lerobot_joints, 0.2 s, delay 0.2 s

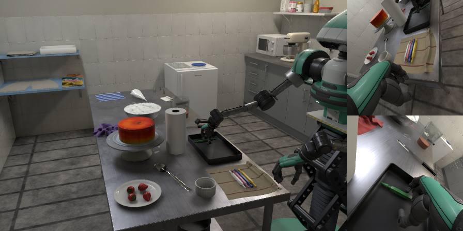R joints 42 20 -32 57 -2 -97 103, 553 -356 849, 1 0 -100, -3 -100 0, 30, tips 16 16 113, 15 78 116, 7 44 65, -10 42 57, -22 42 52. L joints 17 46 -14 101 70 -71 -36, 467 256 939, 1 0 -100, -60 80 0, 30, tips 15 -24 124, 21 -69 125, 4 -69 125, -13 -70 122, -27 -72 109. Torso joints 354. Base. Camera 1200 1125 1594, -28 -90 -34, -95 30 -1
{"right_j1.pos": 42.1, "right_j2.pos": 20.4, "right_j3.pos": -31.7, "right_j4.pos": 57.3, "right_j5.pos": -1.6, "right_j6.pos": -96.6, "right_j7.pos": 103.4, "right_grip.pos": 31, "right_thumb_x.pos": 15.5, "right_thumb_y.pos": 16.1, "right_thumb_z.pos": 113.3, "right_index_x.pos": 15.5, "right_index_y.pos": 78.1, "right_index_z.pos": 115.8, "right_middle_x.pos": 6.6, "right_middle_y.pos": 44.0, "right_middle_z.pos": 64.6, "right_ring_x.pos": -10.0, "right_ring_y.pos": 42.3, "right_ring_z.pos": 57.3, "right_little_x.pos": -21.7, "right_little_y.pos": 41.5, "right_little_z.pos": 52.4, "left_j1.pos": 16.6, "left_j2.pos": 46.3, "left_j3.pos": -14.0, "left_j4.pos": 101.1, "left_j5.pos": 70.3, "left_j6.pos": -71.2, "left_j7.pos": -36.5, "left_grip.pos": 31, "left_thumb_x.pos": 15.1, "left_thumb_y.pos": -24.1, "left_thumb_z.pos": 124.4, "left_index_x.pos": 21.1, "left_index_y.pos": -69.1, "left_index_z.pos": 125.1, "left_middle_x.pos": 4.0, "left_middle_y.pos": -69.3, "left_middle_z.pos": 125.2, "left_ring_x.pos": -12.5, "left_ring_y.pos": -69.6, "left_ring_z.pos": 121.9, "left_little_x.pos": -27.5, "left_little_y.pos": -72.1, "left_little_z.pos": 108.9, "t1.pos": 354.3, "forward.pos": 0.0, "left.pos": 0.0, "turn_left.pos": 0.0}

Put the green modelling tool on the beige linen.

{"right_j1.pos": 42.0, "right_j2.pos": 20.3, "right_j3.pos": -31.5, "right_j4.pos": 56.8, "right_j5.pos": -1.2, "right_j6.pos": -96.1, "right_j7.pos": 103.2, "right_grip.pos": 29, "right_thumb_x.pos": 15.4, "right_thumb_y.pos": 17.6, "right_thumb_z.pos": 110.0, "right_index_x.pos": 15.6, "right_index_y.pos": 77.3, "right_index_z.pos": 113.4, "right_middle_x.pos": 6.6, "right_middle_y.pos": 44.1, "right_middle_z.pos": 64.5, "right_ring_x.pos": -10.4, "right_ring_y.pos": 41.7, "right_ring_z.pos": 57.9, "right_little_x.pos": -21.4, "right_little_y.pos": 41.5, "right_little_z.pos": 52.4, "left_j1.pos": 16.7, "left_j2.pos": 46.2, "left_j3.pos": -14.0, "left_j4.pos": 101.0, "left_j5.pos": 70.2, "left_j6.pos": -71.3, "left_j7.pos": -36.5, "left_grip.pos": 31, "left_thumb_x.pos": 15.1, "left_thumb_y.pos": -24.2, "left_thumb_z.pos": 124.4, "left_index_x.pos": 21.1, "left_index_y.pos": -69.0, "left_index_z.pos": 125.1, "left_middle_x.pos": 4.0, "left_middle_y.pos": -70.0, "left_middle_z.pos": 125.3, "left_ring_x.pos": -12.7, "left_ring_y.pos": -70.3, "left_ring_z.pos": 122.0, "left_little_x.pos": -27.4, "left_little_y.pos": -72.1, "left_little_z.pos": 108.9, "t1.pos": 354.2, "forward.pos": 0.0, "left.pos": 0.1, "turn_left.pos": 0.0}
